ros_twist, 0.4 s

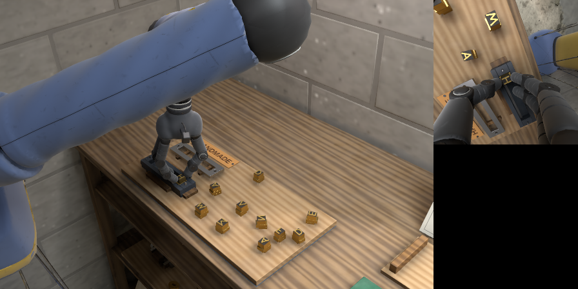R 539 -45 67, -10 -2 -100, -97 25 9, 19, tips 0 -19 177, 15 19 179, -15 26 179. Camera 226 -997 829, 33 75 -57, 90 -44 -6

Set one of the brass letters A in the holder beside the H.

twist: {linear: {x: 0.013, y: -0.019, z: 0.048}, angular: {x: 0.02, y: -0.01, z: 0.17}}
gripper: {position: 0.029}
thumb: {thumb_x: 0.000, thumb_y: -0.012, thumb_z: 0.000}
index: {index_x: 0.000, index_y: 0.015, index_z: 0.000}
middle: {middle_x: 0.000, middle_y: -0.006, middle_z: 0.000}
